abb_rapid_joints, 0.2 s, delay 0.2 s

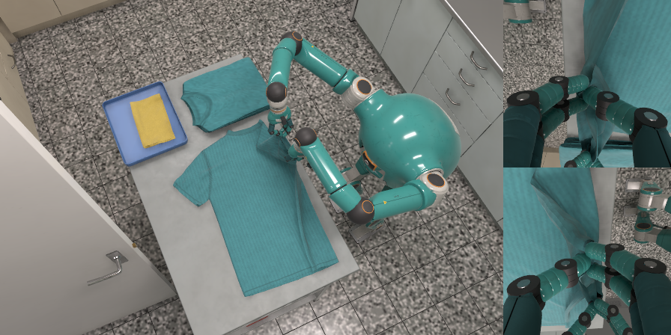R joints 134 90 -74 110 -56 96 58, 440 -233 168, -2 20 -98, -100 5 3, 0, tips 0 -5 143, 12 6 145, -12 6 145. L joints 138 30 -67 82 110 -93 -96, 437 -123 155, -3 -17 -99, 100 -5 -2, 0, tips 0 4 142, 12 -6 145, -12 -6 144. Torso joints 342. Base. Camera 936 476 1794, -18 -36 -92, -88 47 -1
T_ROB_R: MoveAbsJ [133.8,90.3,-73.6,110.0,-56.4,96.3,57.8], vmax, fine, tool0;
T_ROB_R: g_MoveTo 0.0;
T_ROB_R: Set_thumb [0.0,-5.0,142.8];
T_ROB_R: Set_index [11.5,6.0,144.8];
T_ROB_R: Set_middle [-11.5,6.0,144.9];
T_ROB_L: MoveAbsJ [138.1,29.9,-67.4,82.4,110.1,-93.4,-95.8], vmax, fine, tool0;
T_ROB_L: g_MoveTo 0.0;
T_ROB_L: Set_thumb [0.0,4.4,142.2];
T_ROB_L: Set_index [11.5,-6.4,144.7];
T_ROB_L: Set_middle [-11.5,-5.7,144.2];
Set_torso [341.5];
Set_base [0.0,0.0,0.0];

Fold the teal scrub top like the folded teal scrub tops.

T_ROB_R: MoveAbsJ [138.6,93.9,-75.3,116.5,-54.1,96.2,61.4], vmax, fine, tool0;
T_ROB_R: g_MoveTo 0.2;
T_ROB_R: Set_thumb [0.0,6.0,136.8];
T_ROB_R: Set_index [11.5,-2.6,140.8];
T_ROB_R: Set_middle [-11.5,-3.3,140.8];
T_ROB_L: MoveAbsJ [138.5,30.8,-66.6,87.3,110.3,-92.8,-91.6], vmax, fine, tool0;
T_ROB_L: Set_thumb [0.0,-5.5,137.1];
T_ROB_L: Set_index [11.5,2.5,140.6];
T_ROB_L: Set_middle [-11.5,1.6,141.0];
